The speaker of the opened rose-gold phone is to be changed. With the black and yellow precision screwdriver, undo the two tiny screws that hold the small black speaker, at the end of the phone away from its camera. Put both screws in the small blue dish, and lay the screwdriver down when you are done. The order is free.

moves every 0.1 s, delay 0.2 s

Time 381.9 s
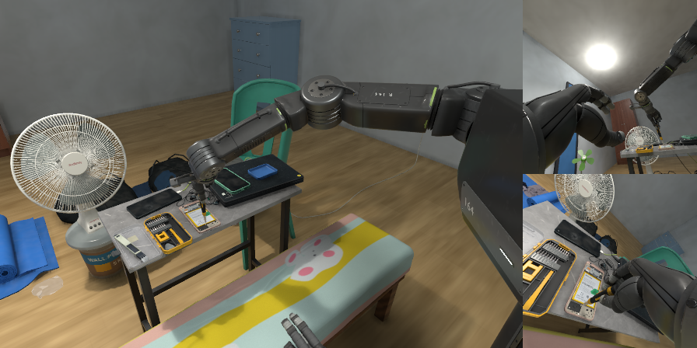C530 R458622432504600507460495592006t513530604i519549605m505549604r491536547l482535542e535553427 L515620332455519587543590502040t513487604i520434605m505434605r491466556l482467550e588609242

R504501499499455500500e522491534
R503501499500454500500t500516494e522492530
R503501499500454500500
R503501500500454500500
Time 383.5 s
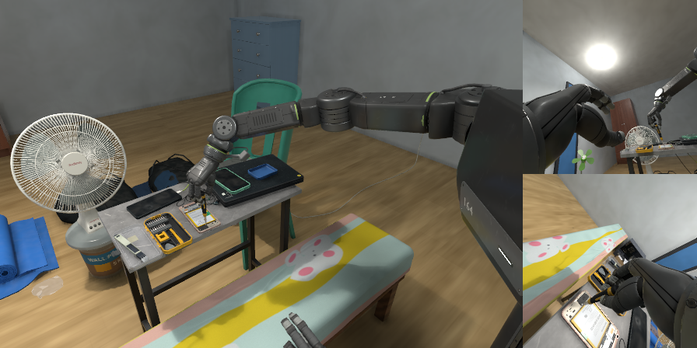C530 R459623432493600502435496424006t512530604i519548605m505549604r491536547l482535542e547563445 L515620332455519587543590502040t513487604i520434605m505434605r491466556l482467550e589610242

hold
hold
R501499499
hold
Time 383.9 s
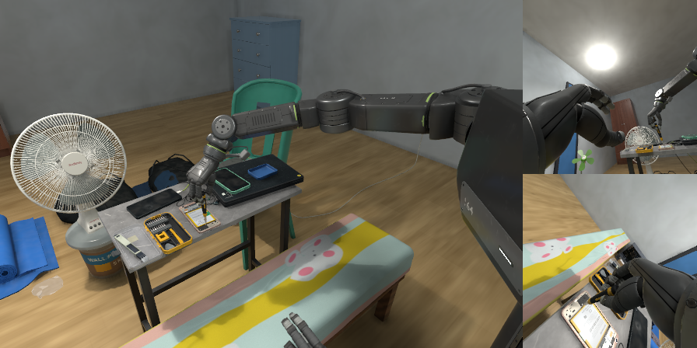C530 R459623432492600501438496422006t512530604i519548605m505549604r491536547l482535542e547564444 L515620332455519587543590502040t513487604i520434605m505434605r491466556l482467550e589610242

hold
R501496499
R501493499500503500500
R500493500500520500500e512486516
R500495500500538500500e518477523
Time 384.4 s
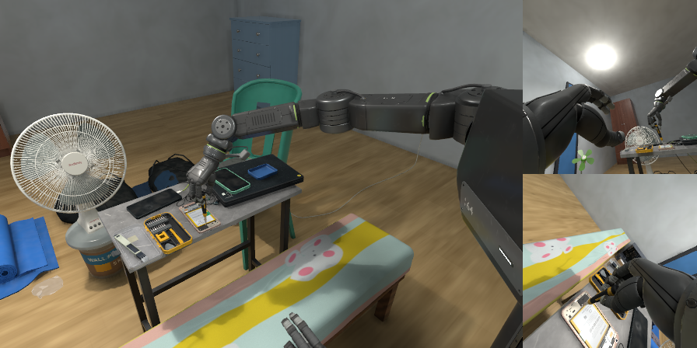C530 R459623432492600501438496422006t512530604i519548605m505549604r491536547l482535542e547564444 L515620332455519587543590502040t513487604i520434605m505434605r491466556l482467550e589610242

R501498499499547501500e517469521
R502499498498547502500
R502499497498545502500e501467502
R502499498498545502500e498481499
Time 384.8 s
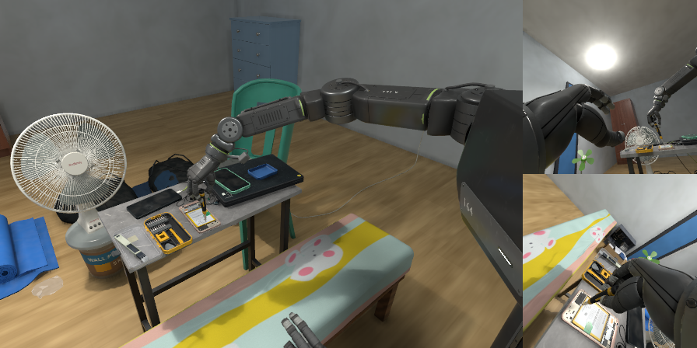C530 R459621432494600505415497447006t512530604i519548605m505549604r491536547l482535542e551557450 L515620332455519587543590502040t513487604i520434605m505434605r491466556l482467550e589610242

R501498498498546502500
R500497500499550503500
R499497500500555503500
R498497500500558503500e476504474
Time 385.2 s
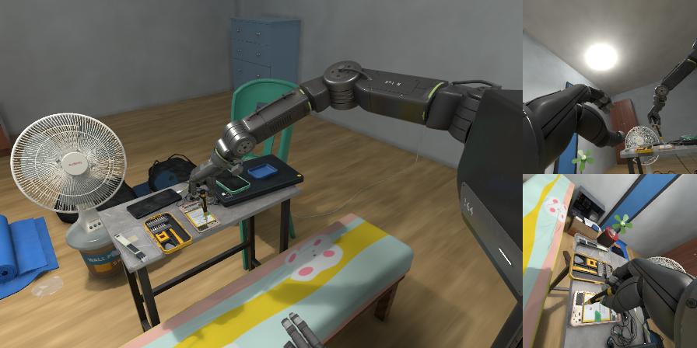C530 R459622432496600506400496496006t512530604i519548605m505549604r491536547l482535542e551550450 L515620332455519587543590502040t513487604i520434605m505434605r491466556l482467550e588610242

R499498500500560502500
R500499501500561502500e467504457
R501500500500561501500
R501500499500548501500e472507455
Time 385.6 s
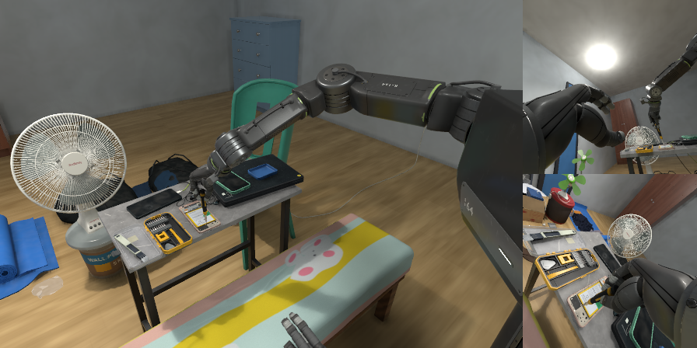C530 R459621432497600507418494556006t511530604i519548605m505549604r491536547l482535542e545550443 L515620332455519587543590502040t513487604i520434605m505434605r491466556l482467550e589610242

R502500498
hold
hold
R502499500501502499500t503517494
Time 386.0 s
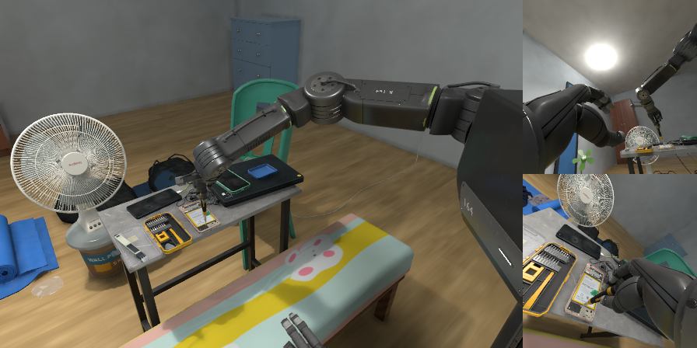C530 R458622432500600507460494592006t511530604i519548605m505549604r491536547l482535542e536552430 L515620332455519587543590502040t513487604i520434605m505434605r491466556l482467550e589610242

hold
hold
R501499500500500500500
hold
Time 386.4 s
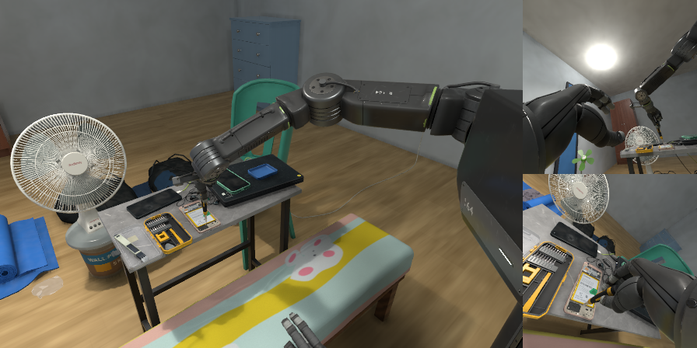C530 R459622432500600508464493593006t512530604i519548605m505549604r491536547l482535542e536552429 L515620332455519587543590502040t513487604i520434605m505434605r491466556l482467550e589610242

hold
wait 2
R500500500
R499501500
R499502499
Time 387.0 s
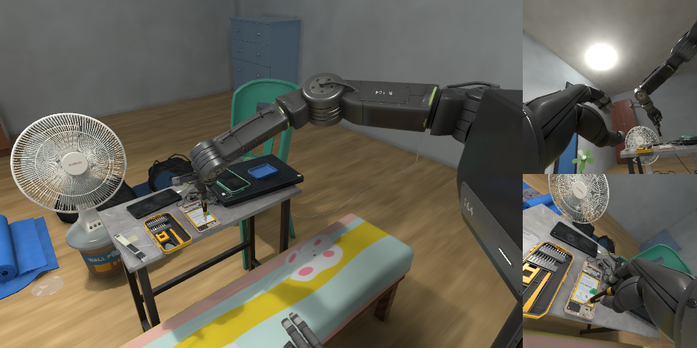C530 R459622432501600508464493593006t512530604i519548605m505549604r491536547l482535542e536552429 L515620332455519587543590502040t513487604i520434605m505434605r491466556l482467550e589610242

R500502499
R501502499
R501502500
hold
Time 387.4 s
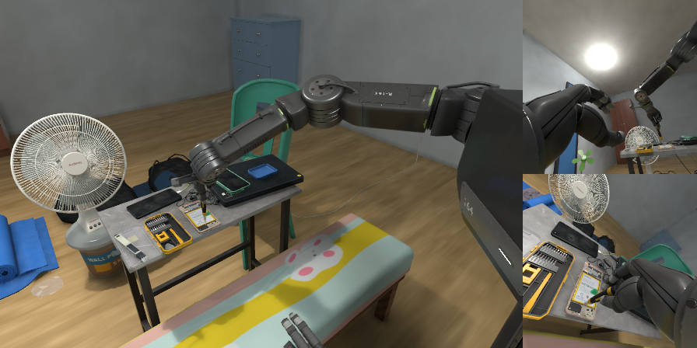C530 R458622432501600508464493593006t512530604i519548605m505549604r491536547l482535542e535553428 L515620332455519587543590502040t513487604i520434605m505434605r491466556l482467550e589610242

R501502500
hold
hold
hold
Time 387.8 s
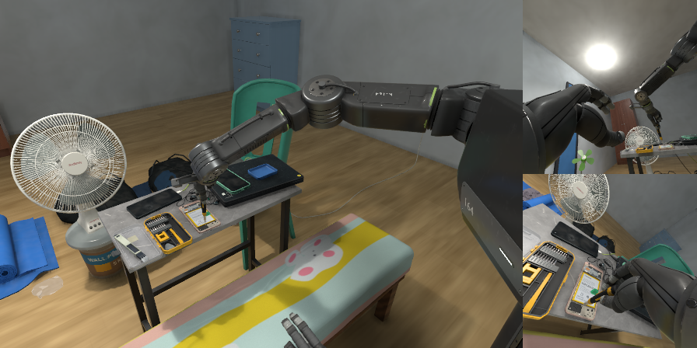C530 R458622432500600508464493593006t512530604i519548605m505549604r491536547l482535542e535553428 L515620332455519587543590502040t513487604i520434605m505434605r491466556l482467550e589610242

hold
hold
R502501501500485500500
R502501501500471500500
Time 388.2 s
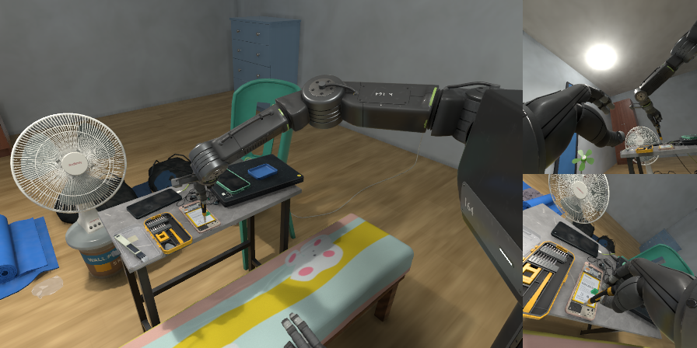C530 R458622432500600508464493593006t512530604i519548605m505549604r491536547l482535542e535553428 L515620332455519587543590502040t513487604i520434605m505434605r491466556l482467550e588610242

R503501501500460500500
R503501501499456500500e523491536
R503501501499455500500
R503501501499454500500
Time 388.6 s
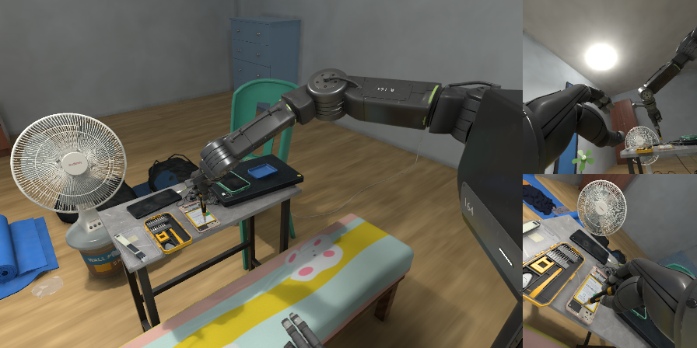C530 R458622432498600508437493577006t512530604i519548605m505549604r491536547l482535542e539551435 L515620332455519587543590502040t513487604i520434605m505434605r491466556l482467550e588610242

R502501501499454500500e521496525 Le499501501
R502501501500454500500
R502502502500455500500
R502501502499455500500e513508514
